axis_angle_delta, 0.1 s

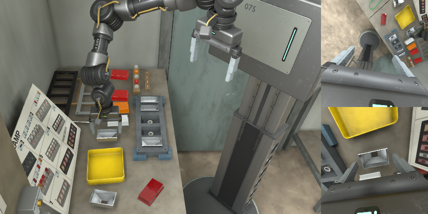R 411 -420 65, -1 0 -100, 78 -63 0, 99. L 314 -40 541, 0 0 -100, 0 -100 0, 110. Base. Camera 890 315 967, -55 -51 -66, -71 70 6

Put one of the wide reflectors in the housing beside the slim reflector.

right position: -0.1 0.0 -1.2; rotation: -0.03 -0.98 0.18 0.1
left position: 0.0 0.0 0.0
base: 0.0 0.0 0.0
